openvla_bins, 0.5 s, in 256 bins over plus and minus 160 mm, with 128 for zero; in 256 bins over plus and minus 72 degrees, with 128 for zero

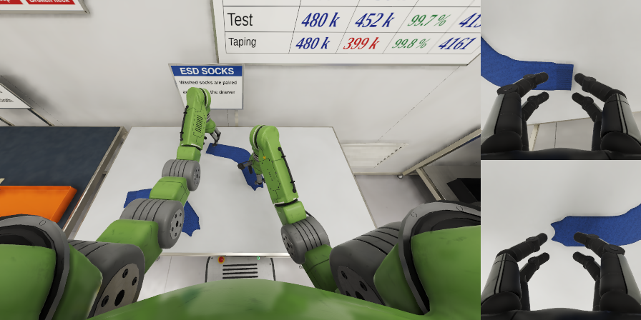R 76 69 717, 0 55 83, -37 -77 51, 40, tips 18 -28 146, 18 28 146, -18 28 146, -18 -28 146. L -161 -99 829, 0 55 84, -98 -17 11, 40, tips 18 28 146, 18 -27 146, -18 -28 146, -18 28 146. Base. Camera 1539, 0 -55 -84

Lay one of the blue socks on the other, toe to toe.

129 128 128 128 128 128 82 128 128 128 128 128 128 128 128 128 128 128 128 129 128 127 128 128 128 81 128 128 128 128 128 128 128 128 128 128 128 128 138 137 127
